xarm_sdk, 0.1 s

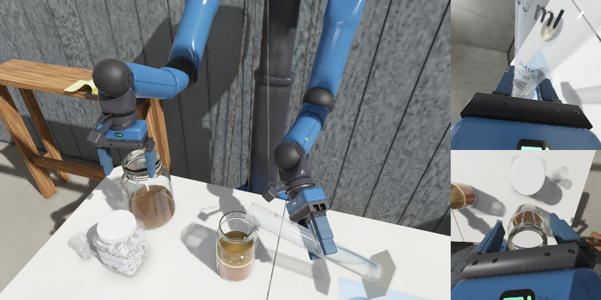R 680 -216 234, 11 2 -99, 22 -98 1, 94. L 718 242 160, 78 47 -41, -27 -33 -90, 45. Camera 1124 156 710, -75 -23 -62, -29 96 0
right.set_servo_cartesian([679.6, -215.9, 233.6, 179.5, -6.2, 12.8])
right.set_gripper_position(850)
left.set_servo_cartesian([718.3, 242.0, 160.2, -114.4, -7.5, -55.9])
left.set_gripper_position(408)

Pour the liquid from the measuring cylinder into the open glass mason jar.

right.set_servo_cartesian([679.6, -216.1, 233.6, 179.5, -6.3, 12.8])
left.set_servo_cartesian([718.6, 241.8, 163.5, -113.3, -5.7, -56.0])
left.set_gripper_position(322)
